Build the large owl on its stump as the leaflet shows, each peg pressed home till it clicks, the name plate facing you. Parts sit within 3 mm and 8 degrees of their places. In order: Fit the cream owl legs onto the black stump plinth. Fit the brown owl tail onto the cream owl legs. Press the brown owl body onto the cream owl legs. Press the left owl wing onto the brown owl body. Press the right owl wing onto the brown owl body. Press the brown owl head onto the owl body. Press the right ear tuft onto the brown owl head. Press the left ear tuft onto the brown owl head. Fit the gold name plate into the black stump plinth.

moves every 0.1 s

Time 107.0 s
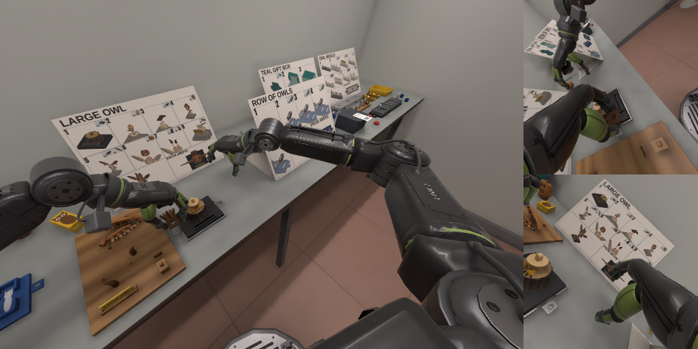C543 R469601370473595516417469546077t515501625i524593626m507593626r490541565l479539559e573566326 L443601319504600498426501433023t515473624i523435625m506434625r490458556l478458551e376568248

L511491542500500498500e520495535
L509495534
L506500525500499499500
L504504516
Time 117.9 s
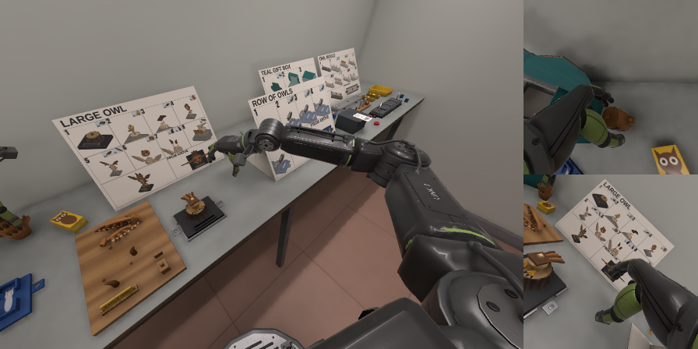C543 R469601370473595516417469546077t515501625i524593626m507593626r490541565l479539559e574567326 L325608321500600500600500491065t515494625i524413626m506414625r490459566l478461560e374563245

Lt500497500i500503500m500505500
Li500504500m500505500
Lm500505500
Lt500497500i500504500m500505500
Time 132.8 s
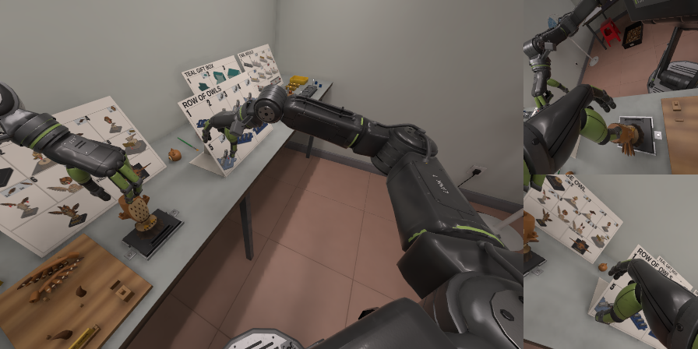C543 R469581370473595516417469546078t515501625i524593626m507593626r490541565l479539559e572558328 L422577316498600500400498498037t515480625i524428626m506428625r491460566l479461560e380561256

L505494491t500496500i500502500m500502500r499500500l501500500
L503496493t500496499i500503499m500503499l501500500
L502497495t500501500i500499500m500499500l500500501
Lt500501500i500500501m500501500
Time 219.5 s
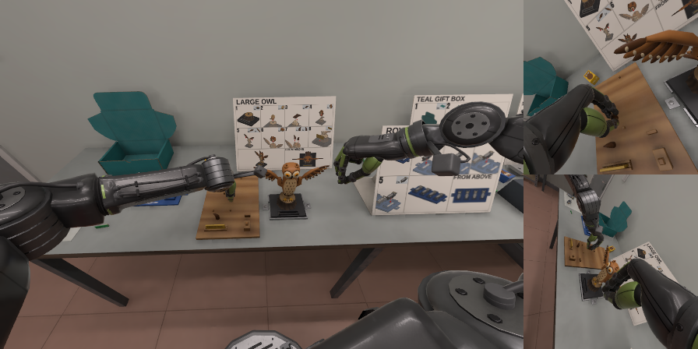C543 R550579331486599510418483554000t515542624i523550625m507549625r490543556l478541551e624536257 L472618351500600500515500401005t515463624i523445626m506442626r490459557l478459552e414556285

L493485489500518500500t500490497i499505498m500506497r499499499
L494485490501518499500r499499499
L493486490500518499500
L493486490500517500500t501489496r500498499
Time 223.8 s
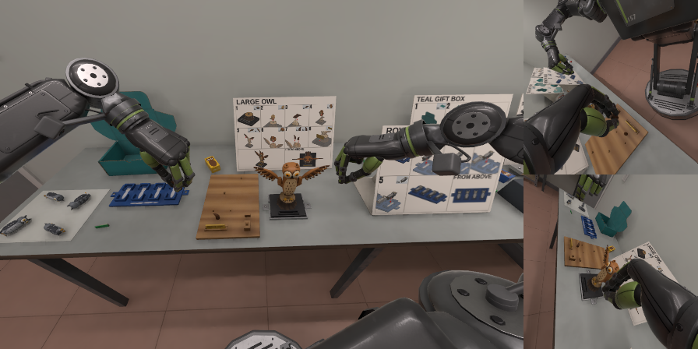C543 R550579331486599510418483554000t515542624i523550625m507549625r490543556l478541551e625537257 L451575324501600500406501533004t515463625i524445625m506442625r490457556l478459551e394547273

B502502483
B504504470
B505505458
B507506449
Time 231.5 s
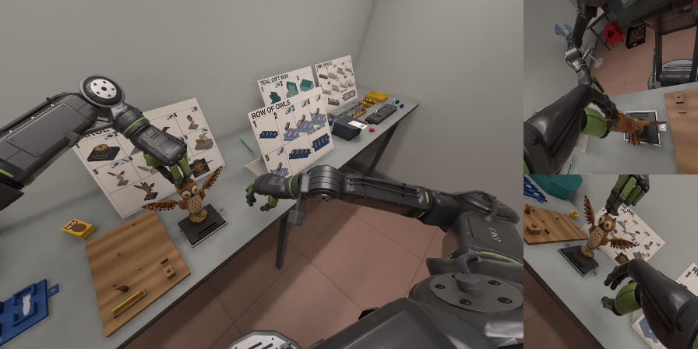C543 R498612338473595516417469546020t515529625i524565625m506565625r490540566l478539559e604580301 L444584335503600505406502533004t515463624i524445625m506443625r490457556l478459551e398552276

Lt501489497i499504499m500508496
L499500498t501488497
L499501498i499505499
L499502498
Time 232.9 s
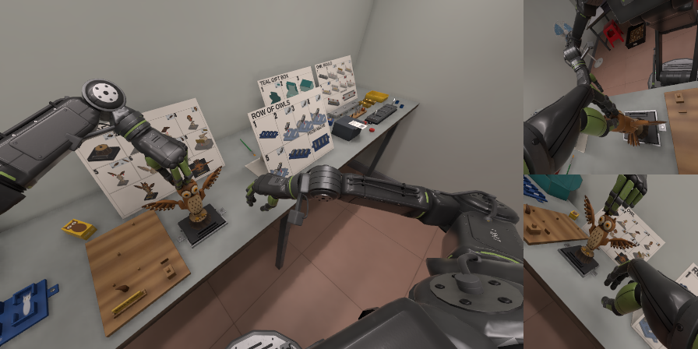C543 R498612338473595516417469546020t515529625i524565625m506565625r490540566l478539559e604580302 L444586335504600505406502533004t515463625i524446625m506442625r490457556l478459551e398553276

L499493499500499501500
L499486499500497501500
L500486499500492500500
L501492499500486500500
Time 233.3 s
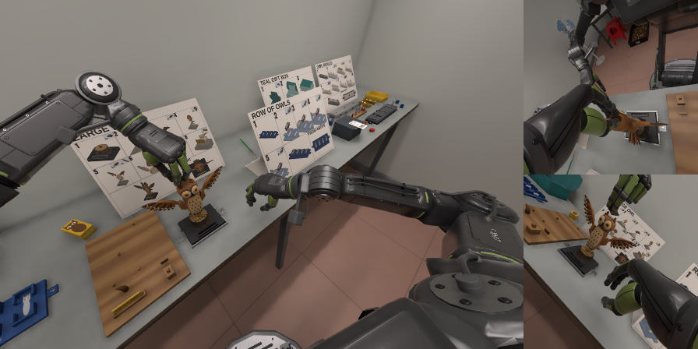C543 R498612338473595516417469546020t515529625i524565625m506565625r490540566l478539559e604580301 L444582335503600505404501527004t515463625i524446625m506442625r490457556l478459551e397551275

L502497499500483500500
L501498499500482500500e488499490
L501497500500482500500
L502497500500482500500
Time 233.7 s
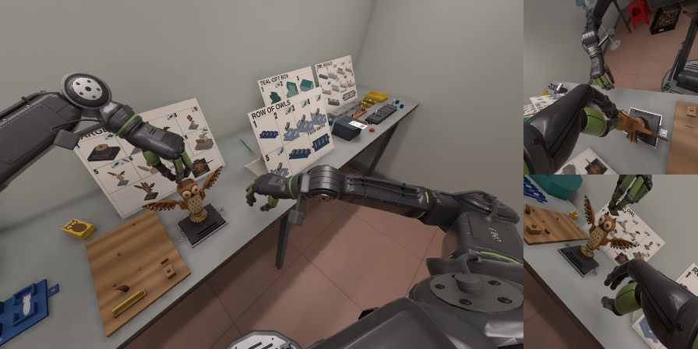C543 R498612338473595516417469546020t515529625i524565625m506565625r490540566l478539559e604580301 L445581335501600505400501501004t515463625i524446625m506442625r490457556l478459551e392551271

L502498500500482500500
L501498500500482500500e490495489
L501498499500482500500
L501498499500482500500
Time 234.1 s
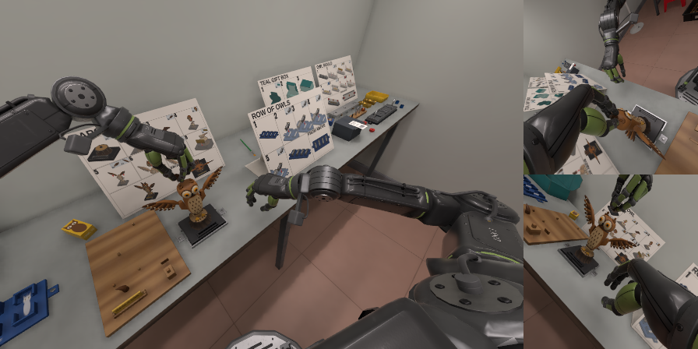C543 R498613338473595516417469546020t515529625i524565625m506565625r490540566l478539559e604580301 L446581336499600505404500473004t515463625i524446625m506442625r490457556l478459551e388549266

L501499500499482500500
L501499500499482500500
L501499500500482500500
L501498500500482500500
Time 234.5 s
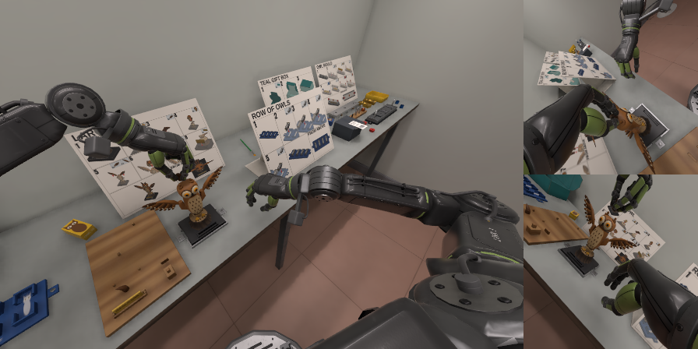C543 R498613338473595516417469546020t515529625i524565625m506565625r490540566l478539559e604580301 L447580336498600503413500450004t515463625i524446625m506442625r490457556l478459551e385547263

L501499500500482500500e497489494
L501499500500482500500
L501498500500482500500
L501498500500482500500
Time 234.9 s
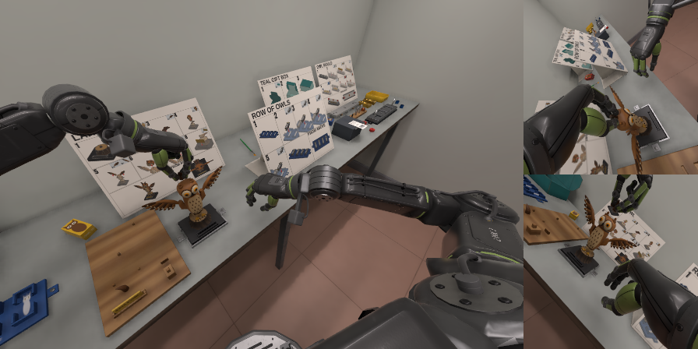C543 R498612338473595516417469546020t515529625i524565625m506565625r490540566l478539559e604580302 L447580337497600502433500426004t515463625i524446625m506442625r490457556l478459551e384542261

L500499500499482499500
L501499500499482499500
L501499500500482500500
L501498500500483500500
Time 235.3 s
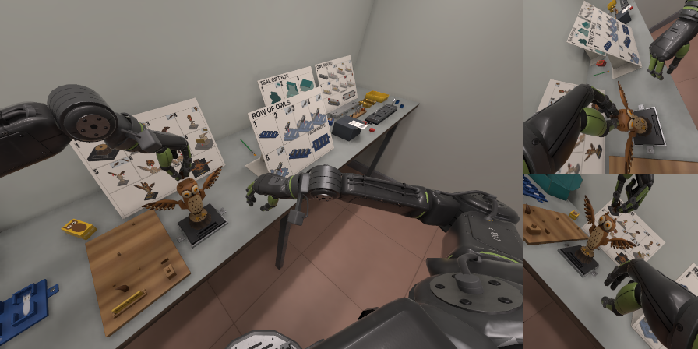C543 R498612338473595516417469546020t515529625i524565625m506565625r490540566l478539559e604580302 L448580337498600500456499410004t515463625i524446625m506442625r490457556l478459551e385538261

L501499499500489500500
hold
hold
hold
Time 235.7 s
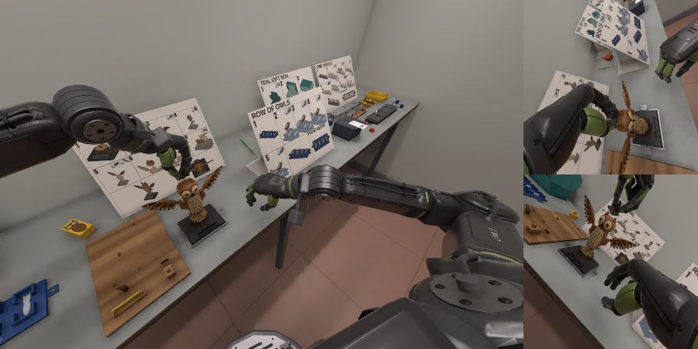C543 R498612338473595516417469546020t515529625i524565625m506565625r490540566l478539559e604580302 L448580337498600500465499406004t515463625i524446625m506442625r490457556l478459551e386537262

L500499499499492500500
L500499499499484500500e506491504
L501498500500482500500
L501498500500482500500
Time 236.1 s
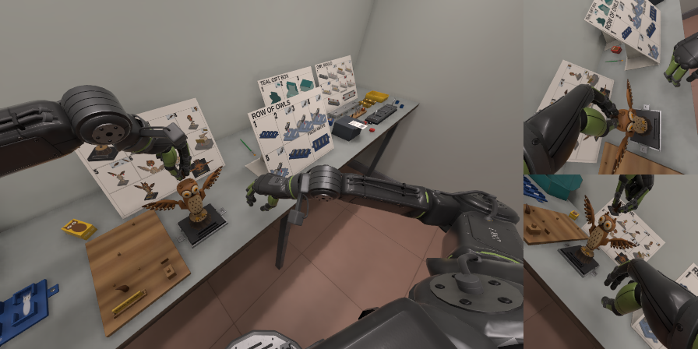C543 R498612338473595516417469546020t515529625i524565625m506565625r490540566l478539559e604580302 L448580338498600499483498401004t515463625i524446625m506442625r490457556l478459551e388534263

L501499500500482499500
L500499500500482499500e509491506
L501499500500482500500
L501499500500482500500
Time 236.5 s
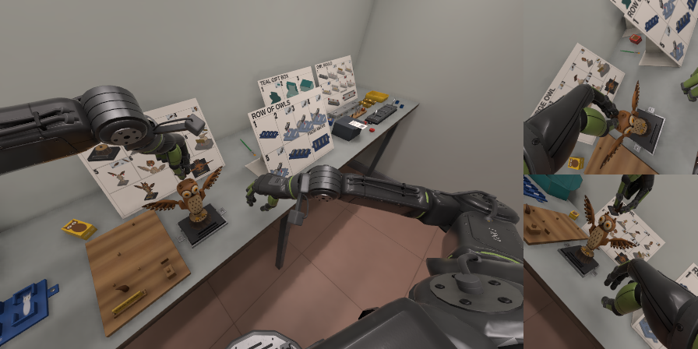C543 R498613338473595516417469546020t515529625i524565625m506565625r490540566l478539559e604580302 L449580338500600498508498400004t515463625i524446625m506442625r490457556l478459551e392531266

L501499500500482500500
L501498500500482499500
L500498500500482499500
L500499499499482500500e514493509
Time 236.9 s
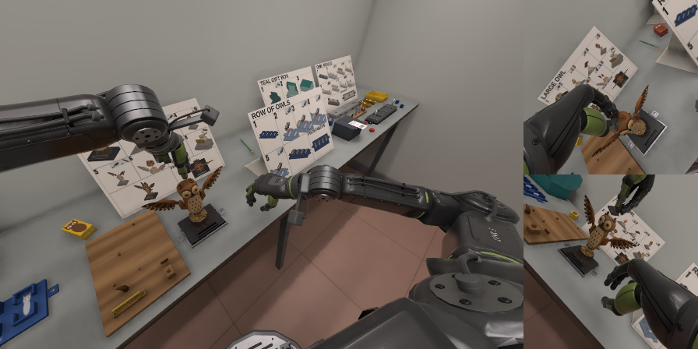C543 R498613338473595516417469546020t515529625i524565625m506565625r490540566l478539559e604580302 L449580339502600498538498408004t515463625i524446625m506442625r490457556l478459551e397529269

L501499499499482500500
L501498500500482500500
L501499500501482499500
L500499500500482499500
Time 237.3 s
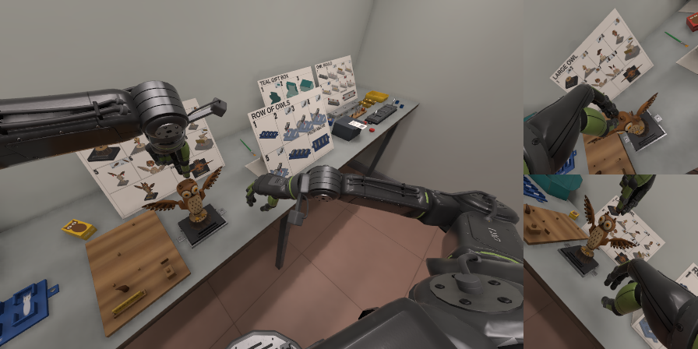C543 R498613338473595516417469546020t515529625i524565625m506565625r490540566l478539559e604580302 L450580339503600499562497422004t515463625i524446625m506442625r490457556l478459551e403527273

L500499499500482500500
L501499499500482500500e516496508
L501498500500482500500
L501498499500482499500
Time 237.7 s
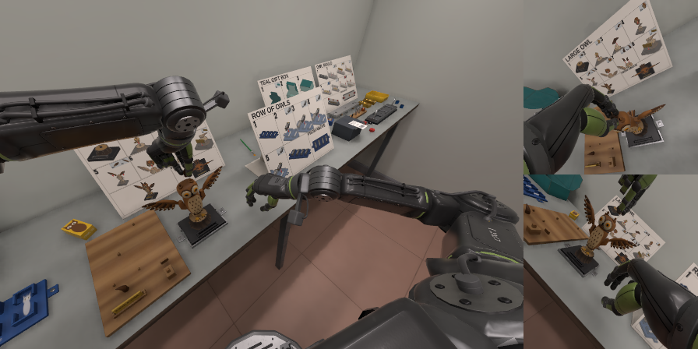C543 R498613338473595516417469546020t515529625i524565625m506565625r490540566l478539559e604580302 L450579340504600499582496442004t515463625i524446625m506442625r490457556l478459551e410526277

L500499499500484499500
L499500499500487500500
L500500499500491500500
L500500499500493500500
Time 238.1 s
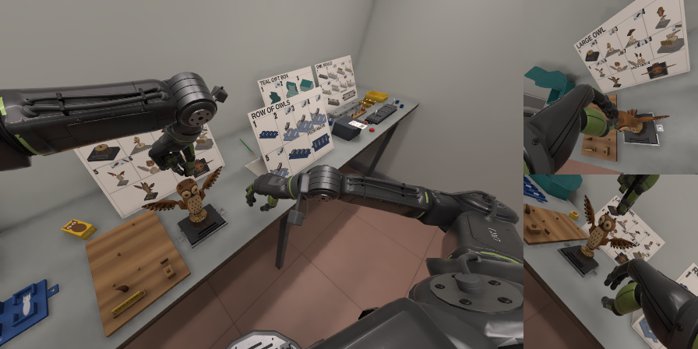C543 R498613338473595516417469546020t515529625i524565625m506565625r490540566l478539559e604580302 L450580340505600500592495460004t515463625i524446625m506442625r490457556l478459551e414526279

L500501499500496500500
L500503499500498500500
L499503499
hold
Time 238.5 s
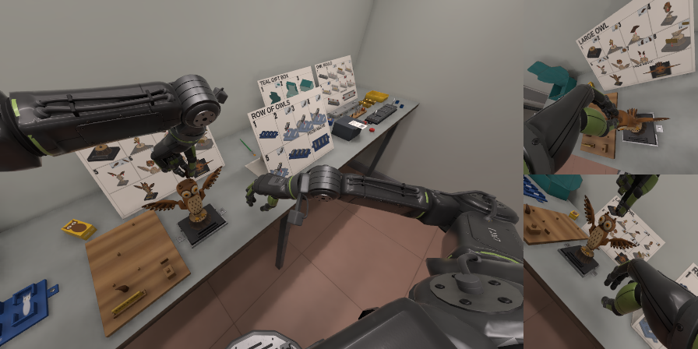C543 R497613338473595516417469546020t515529625i524565625m506565625r490540566l478539559e604580302 L451581340505600500593495464004t515463625i524446625m506442625r490457556l478459551e415527280

hold
Lt501488496i498505498m499507497
hold
L501501499
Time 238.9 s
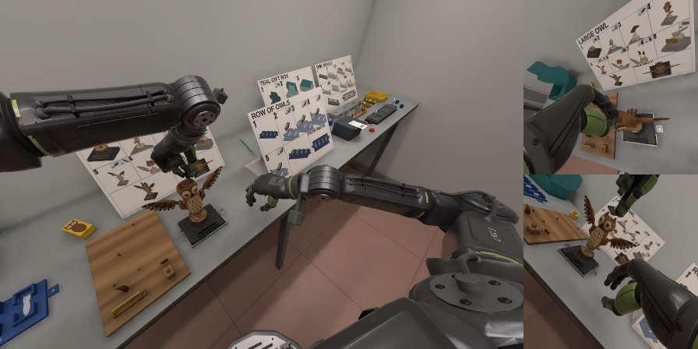C543 R498613338473595516417469546020t515529625i524565625m506565625r490540566l478539559e604580302 L451581340505600500593495464004t515463624i523446625m506442625r490457556l478459551e415527280

L501503499500501501500
L501503499
L500502499
L500502498
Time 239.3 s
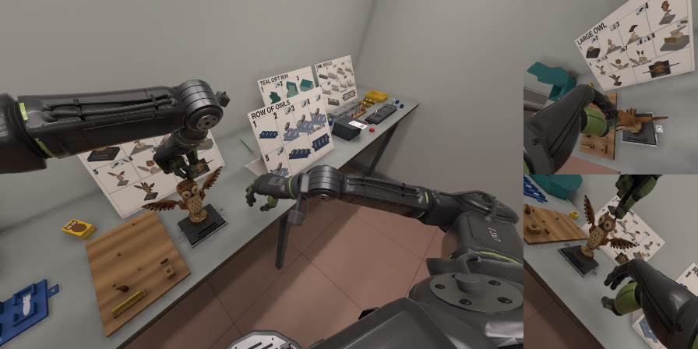C543 R498613338473595516417469546020t515529625i524565625m506565625r490540566l478539559e604580302 L451583340504600500593496463004t515463624i523446625m505442625r490457556l478459551e415528281

L500502498
L499502499
L499502499
L500502499
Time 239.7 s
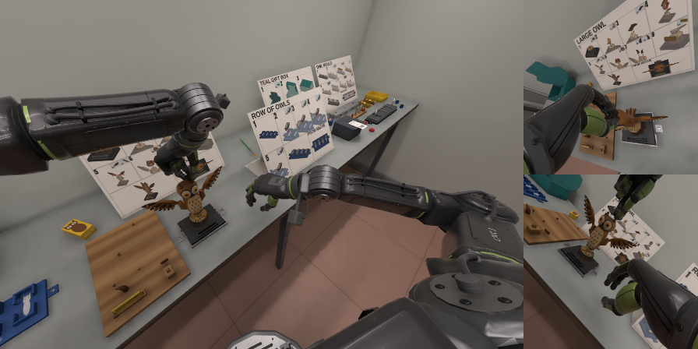C543 R498613338473595516417469546020t515529625i524565625m506565625r490540566l478539559e604580302 L451584340504600500593496463004t515463624i523445625m505443625r490457556l478459551e415529281

L500502499
L499503498
L499503498t500488496
hold
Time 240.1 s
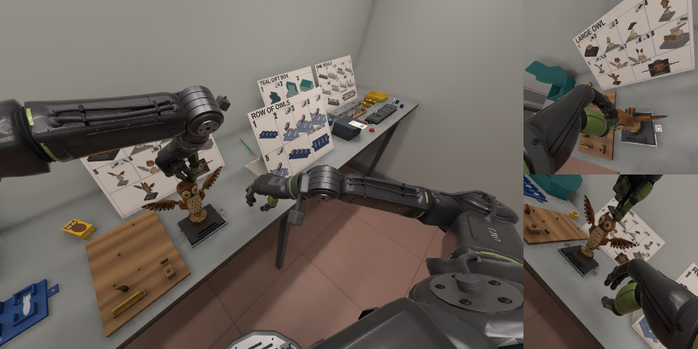C543 R497613338473595516417469546020t515529625i524565625m506565625r490540566l478539559e604580302 L451585340504600500593496463004t515463624i523446625m505443625r490457556l478459551e415529281

hold
L499499499
hold
hold
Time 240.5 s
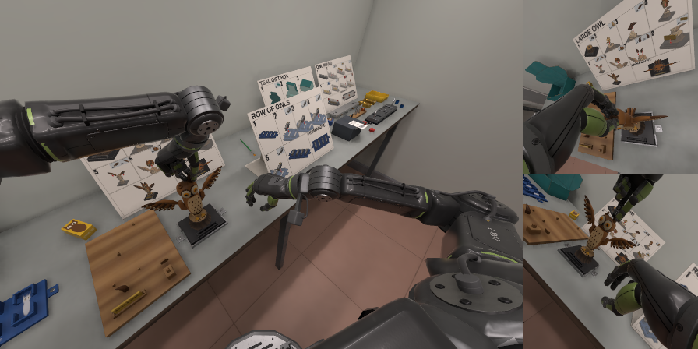C543 R497613338473595516417469546020t515529625i524565625m506565625r490540566l478539559e604580302 L451585340504600500593496463004t515463624i523446625m505443625r490457556l478459551e415529281

hold
Lt499488496
hold
Lt499494498i500503499m500503499
Lt501500500i500501500m500501500
Lt500502500i500498500m500498500
Lt500504500i500496500m500496500
Lt500507499i500489500m500492500r500501502l500501501
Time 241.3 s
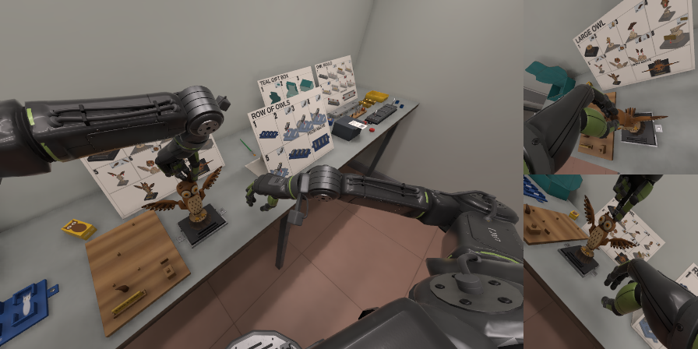C543 R497613338473595516417469546020t515529625i524565625m506565625r490540566l478539559e604580302 L451585340504600500593496463010t515466625i523443625m505440625r490457556l478459551e415529281

Li500490500m501492500r500504504l501503503
Lt500503500i500494500m501497500r500501505l501502505
Li500499500m501501500r500501503
Li500501500r500499505l500500502
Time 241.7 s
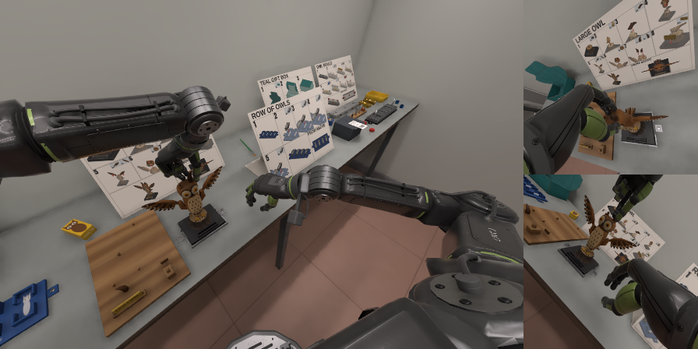C543 R498613338473595516417469546020t515529625i524565625m506565625r490540566l478539559e604580302 L451585340504600500593496463021t515471624i523435625m506435625r490459561l479461556e415529281

Ll500499503
L499494498
L499485497r500500502l500500503
L497482488500499500500m500499500e497486493
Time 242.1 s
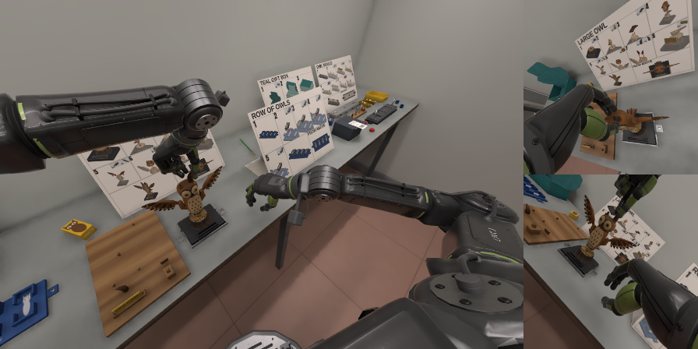C543 R498613338473595516417469546020t515529625i524565625m506565625r490540566l478539559e604580301 L451581339504600500593496463020t515471624i523436625m507436625r490459565l478461559e415528280

L492489472500498501500r500501501e489480486
L487498460500498501500t500501500r500501501e480483481
L485506454500498500500e480481478
L484512453499497500500i500499500m500499500e482481478
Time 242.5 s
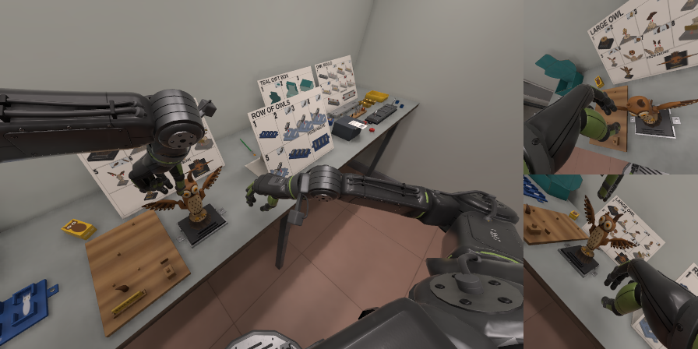C543 R498612338473595516417469546020t515529625i524565625m506565625r490540566l478539559e604580302 L446582322503600501594497466021t515471624i523436625m507435625r490460566l478461559e408519273

L484515454499497501500e482490481
L483517455499498501500t500501500
L480517457499498500500i500499500
L475518460500497500500t500501500i500499500m500499500
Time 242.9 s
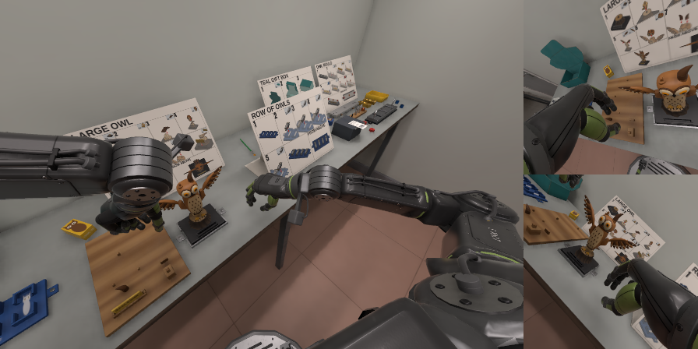C543 R498612338473595516417469546020t515529625i524565625m506565625r490540566l478539559e604580302 L437589304502600501595498470023t515472624i523434625m507434625r490460566l478461559e398517264

L470520464499496501500
L466521470499496501500t500501500i500499500m500499500
L463523477500497501500i500499500e473513475
L463527482500497501500t500501500i500499500m500499500
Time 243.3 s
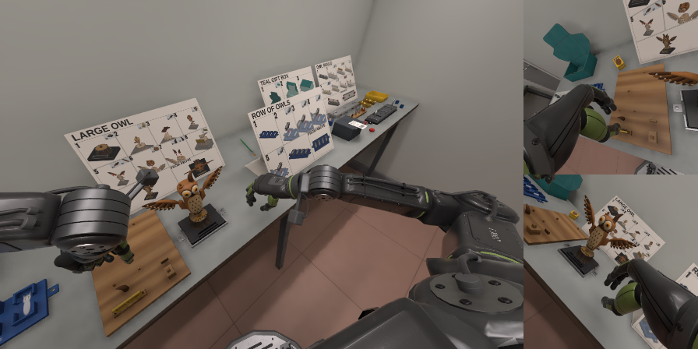C543 R498612338473595516417469546020t515529625i524565625m506565625r490540566l478539559e604580302 L422600292501600501597499475025t515473624i523433625m507433625r490460566l478461559e386523254

L467531485499497501500t500501500i500499500
L475533489500498501500
L485531494
L493526496500499501500
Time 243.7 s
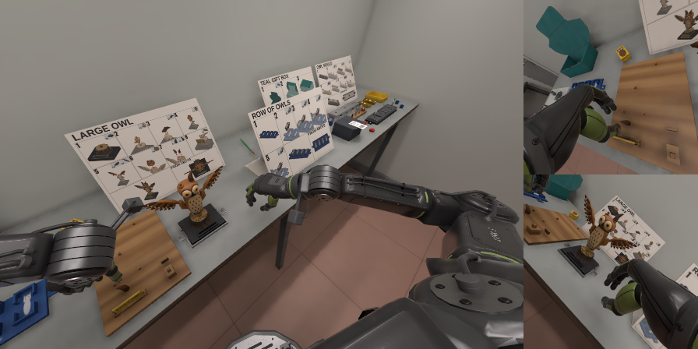C543 R498612338473595516417469546020t515529625i524565625m506565625r490540566l478539559e604580302 L413614288500600500597500477026t515474624i523432625m507432625r490460566l478461559e379533249

L498520498e501510508
L501515499e502508508
L501510499e499510504
L500506499e498509501
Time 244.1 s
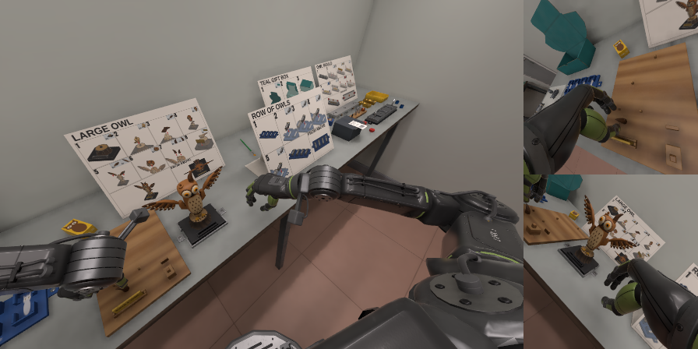C543 R498612338473595516417469546020t515529625i524565625m506565625r490540566l478539559e604580302 L413621288500600500598500478026t515474624i523432625m507432625r490460566l478461559e379537252

hold
hold
L500499499
hold
L500504499
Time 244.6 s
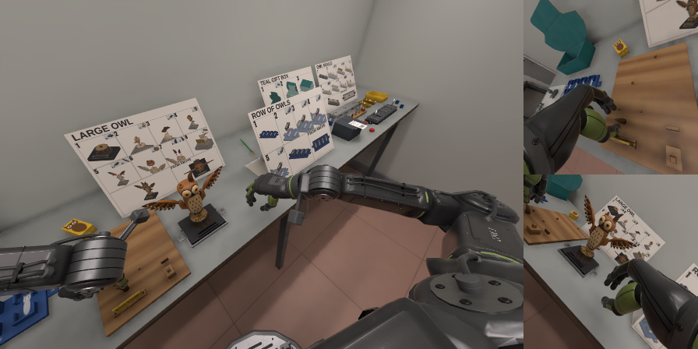C543 R498612338473595516417469546020t515529625i524565625m506565625r490540566l478539559e604580302 L413621288500600500598500478026t515474624i523432625m507432625r490460566l478461559e378538252

L500511499500500499500
L501516499e496519501
L500517499e497524501
L499514499e498515501
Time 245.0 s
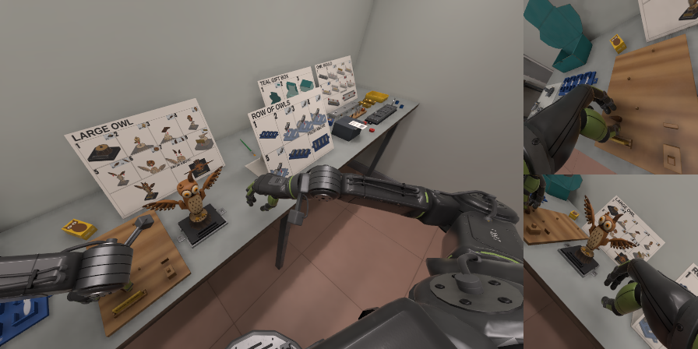C543 R498613338473595516417469546020t515529625i524565625m506565625r490540566l478539559e604580302 L413628288501600500598499478026t515474624i523432625m507432625r490460566l478461559e377545253

L500510499501500500500e501506503
L501505499e502503503
L501502499e499503500
Le501501501
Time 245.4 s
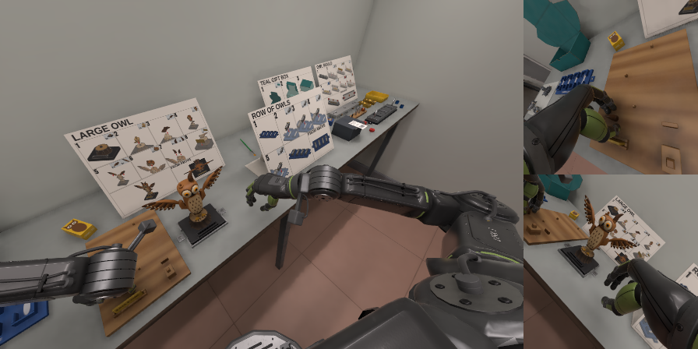C543 R498612338473595516417469546020t515529625i524565625m506565625r490540566l478539559e604580302 L413631288501600500598500478026t515474624i523432625m507432625r490460566l478461559e378548253

hold
Lt500494500i500505500m500505500
hold
Li500505500m500505500
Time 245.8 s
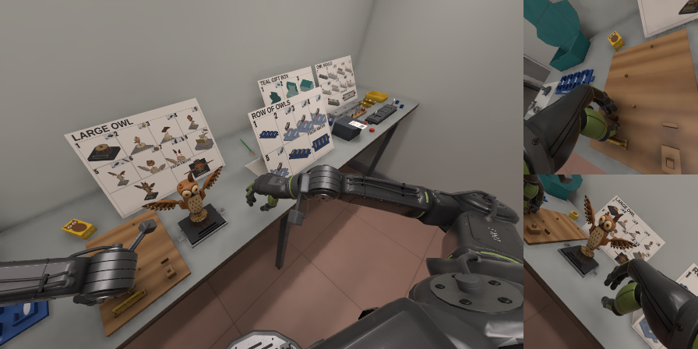C543 R498612338473595516417469546020t515529625i524565625m506565625r490540566l478539559e604580302 L413631288501600500598500478019t515470625i524436626m507436625r490460566l478461559e378547253

Lt500495500i500505500m500505500
Lt500496500i500505500m500505500
Lt500495500i500506500m500505500
Lt500495500i500506500m500505500
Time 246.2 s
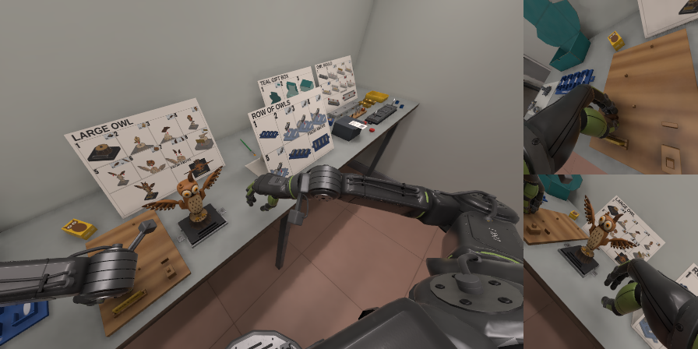C543 R498612338473595516417469546020t515529625i524565625m506565625r490540566l478539559e604580302 L413631288501600500598500478009t515465625i524442626m507441625r490460566l478461559e378547254

Lt500500499i500506500m499500500
Lt500496498i500502499m499502499
Lt501491497i499503498m500503498r500500498l501500498
Lt502488497m500505498r500500497
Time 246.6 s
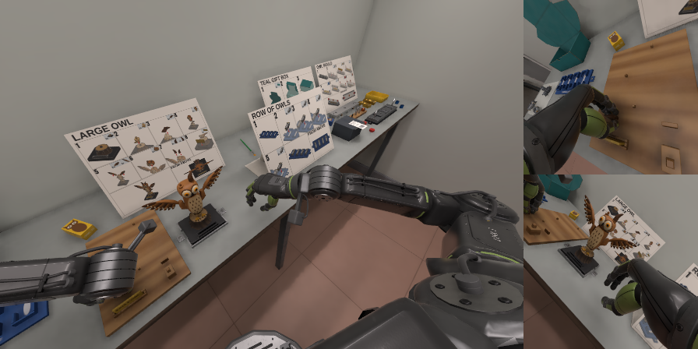C543 R498612338473595516417469546020t515529625i524565625m506565625r490540566l478539559e604580302 L413631288501600500598500478006t515464624i524444626m506443625r490460566l478461559e378547253

Lt501491498m500504499l501499497
Lm500504498r500500497
L500494499i499505498r500500497l501500498
L501484500r500500497l500500498
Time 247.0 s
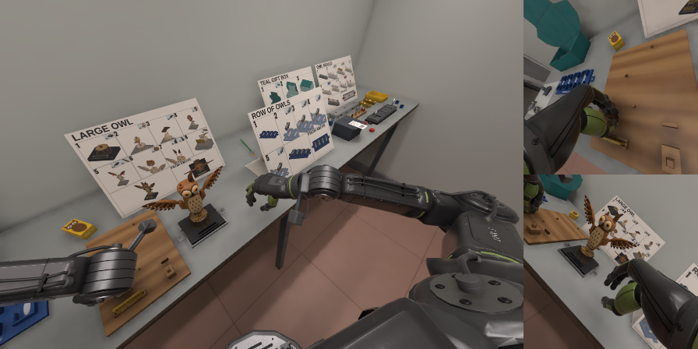C543 R498612338473595516417469546020t515529625i524565625m506565625r490540566l478539559e604580302 L413630288501600500598500478005t515463624i524444625m506443625r490460562l479460556e378547253

L508474502500501500500r500500497l500500498
L517467505l500500498
L526463508500501500500t501491497r500499497l500499498
L531462510500502499500t501490497m499505498l500499498e520478520
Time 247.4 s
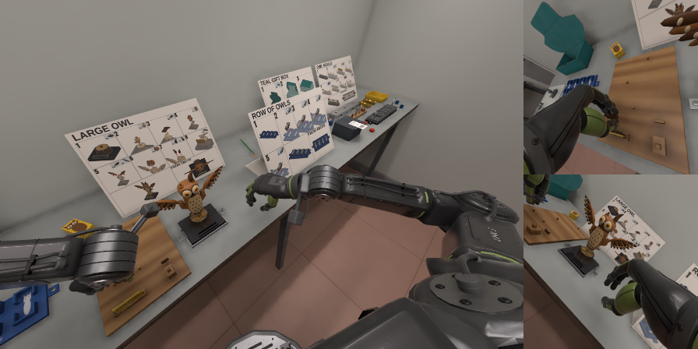C543 R498612338473595516417469546020t515529625i524565625m506565625r490540566l478539559e604580302 L420616291501600501597499477005t515463624i524444625m507443625r490460559l479460553e381540256

L532463514500502499500t501489496l500499498e524473521
L530464519500502500500i498505498r499499499e527465519
L526465524500502500500m500505498l500499499e528469516
L523466530500502499500t500491497i498506498r500499499e525476513
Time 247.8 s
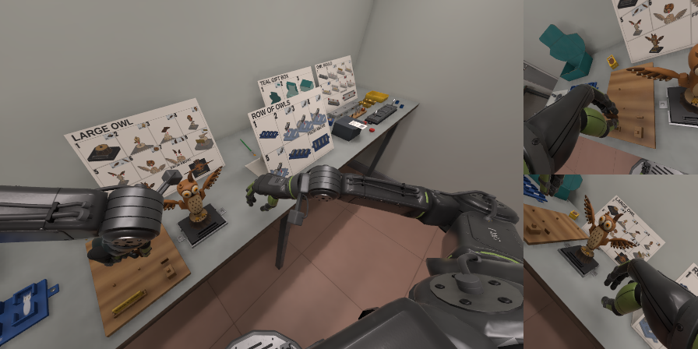C543 R498613338473595516417469546020t515529625i524565625m506565625r490540566l478539559e604580302 L433600299501600501596499474004t515462624i524443625m506443625r490458557l478459551e392527264

L519470535500502499500e526475510
L515471539501502499500e525478509
L512472540501502500500e522487510
L511474541500502499500e521494511
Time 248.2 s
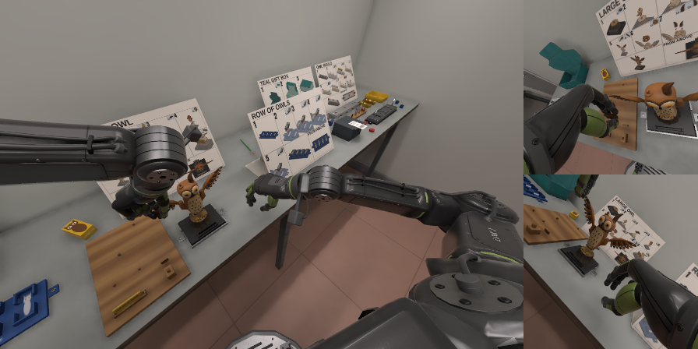C543 R498613338473595516417469546020t515529625i524565625m506565625r490540566l478539559e604580302 L441588316502600501596499471005t515463624i523443625m506443625r490458556l478458551e403518269

L509477538
L508481533501501500500
L506488526
L504495519501501500500
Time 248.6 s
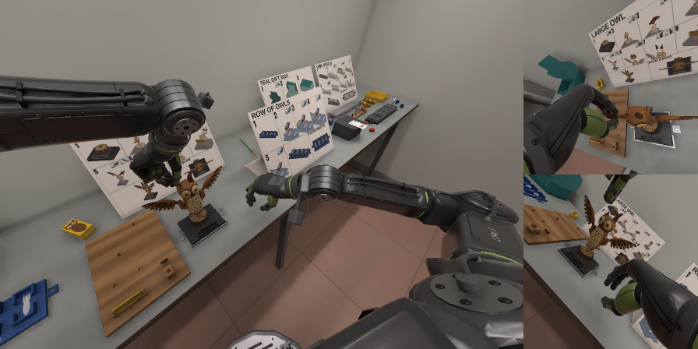C543 R498612338473595516417469546020t515529625i524565625m506565625r490540566l478539559e604580302 L445579332502600500595498469005t515463624i523443625m506443625r490458556l478458551e412517274

L502501512
L501505504
L500505500
L499502499
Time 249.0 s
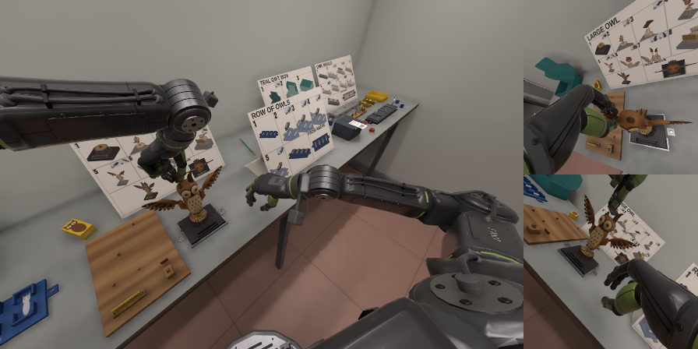C543 R498612338473595516417469546020t515529625i524565625m506565625r490540566l478539559e604580302 L446581335502600500595498469005t515463624i523443625m506443625r490458556l478458551e413519276

L499500498
hold
hold
L499501499501501500500
L500503499
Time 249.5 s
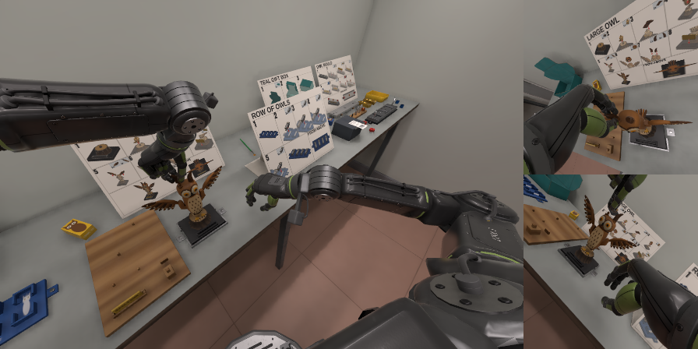C543 R498612338473595516417469546020t515529625i524565625m506565625r490540566l478539559e604580302 L445581335502600501595498469005t515463624i523443625m506443625r490458556l478458551e413519276

L500503498501501500500
L500502498
L499502499
L499502499
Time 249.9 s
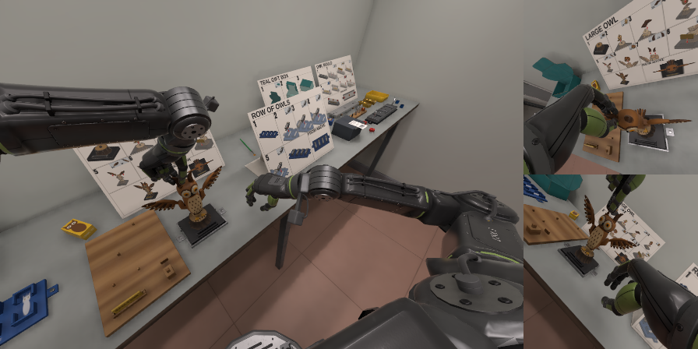C543 R498612338473595516417469546020t515529625i524565625m506565625r490540566l478539559e604580302 L446583335502600502594499467005t515463624i523443625m506443625r490458556l478458551e413520276

L499501499
L500501499
L500502498
L500503498t499491497i499506498r499499499
